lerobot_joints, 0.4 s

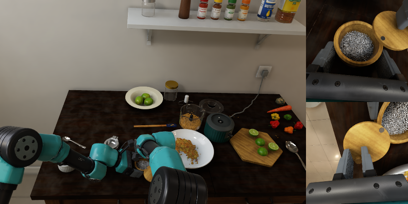R joints -16 42 91 -20 55 94, 666 -133 65, -3 5 -100, 91 41 -1, 19. L joints -10 49 107 -78 -30 -156, 711 -31 25, 36 -78 -52, -91 -42 0, 82. Camera 20 -235 949, 77 17 -61, 27 -96 6
{"right_j1.pos": -15.6, "right_j2.pos": 42.2, "right_j3.pos": 91.3, "right_j4.pos": -20.1, "right_j5.pos": 54.9, "right_j6.pos": 94.2, "right_grip.pos": 21, "left_j1.pos": -9.9, "left_j2.pos": 49.1, "left_j3.pos": 107.0, "left_j4.pos": -77.7, "left_j5.pos": -29.7, "left_j6.pos": -155.7, "left_grip.pos": 87}

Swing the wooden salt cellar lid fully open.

{"right_j1.pos": -15.4, "right_j2.pos": 41.4, "right_j3.pos": 91.6, "right_j4.pos": -14.2, "right_j5.pos": 55.2, "right_j6.pos": 102.3, "right_grip.pos": 21, "left_j1.pos": -9.9, "left_j2.pos": 49.1, "left_j3.pos": 107.0, "left_j4.pos": -77.7, "left_j5.pos": -29.6, "left_j6.pos": -155.7, "left_grip.pos": 77}
